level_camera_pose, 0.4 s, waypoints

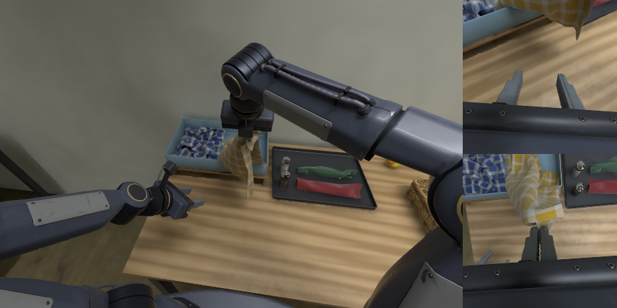R 42 351 415, 6 93 37, 99 -1 -14, 3. L -112 530 347, 46 71 53, 75 0 -66, 50. Base. Head 8 45. Camera 726, 0 71 71, 100 0 0
R510588354506593537599499486003 L472633337546571553575500434050 B500500500 E500500

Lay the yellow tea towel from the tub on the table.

R511588354506593537599499486005 L502638336537571561585500448050
